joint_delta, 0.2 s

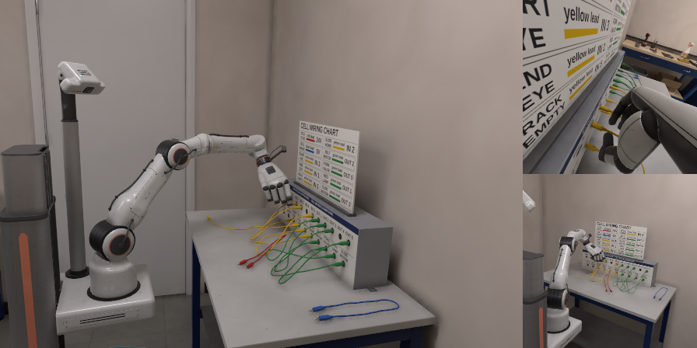R joints -22 35 60 -76 109 93, 750 101 132, 34 -4 -94, -12 -99 0, 8, tips 24 46 154, 25 88 157, 9 62 106, -14 57 94, -30 56 84. Torso joints 284. Base. Camera 66 -1282 573, 37 91 -20, 93 -37 4

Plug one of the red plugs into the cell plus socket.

R500465524502507506501t500499500i500500500m500500500r500500499l500499501 B500500500
